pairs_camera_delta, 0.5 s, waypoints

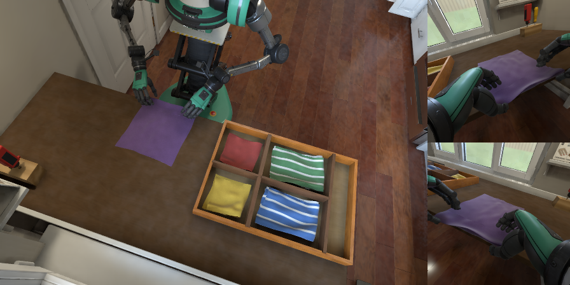R -287 -208 1228, 35 68 64, -17 72 -68, 50, tips 15 15 124, 21 79 125, 4 79 125, -13 80 122, -28 82 110. L -126 -160 1214, -57 39 72, 37 -66 65, 50, tips 15 -14 125, 21 -79 125, 4 -79 126, -13 -80 121, -28 -82 109. Base. Camera 1764, 7 -47 -88

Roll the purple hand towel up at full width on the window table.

R: position x=+7 y=+1 z=+13 rotation rx=-22.2 ry=-6.9 rz=+1.7 grip=+1 thumb thumb_x=+0 thumb_y=+0 thumb_z=+0 index index_x=+0 index_y=+0 index_z=+0 middle middle_x=+0 middle_y=+0 middle_z=+0 ring ring_x=+0 ring_y=+0 ring_z=+0 little little_x=+0 little_y=+0 little_z=+0 | L: position x=-4 y=-2 z=+16 rotation rx=-22.4 ry=-6.9 rz=+2.1 grip=+1 thumb thumb_x=+0 thumb_y=+0 thumb_z=+0 index index_x=+0 index_y=+0 index_z=+1 middle middle_x=+0 middle_y=+0 middle_z=+0 ring ring_x=+0 ring_y=+0 ring_z=+0 little little_x=+0 little_y=+0 little_z=+0 | base forward=+0 left=+0 turn_left=+0.0
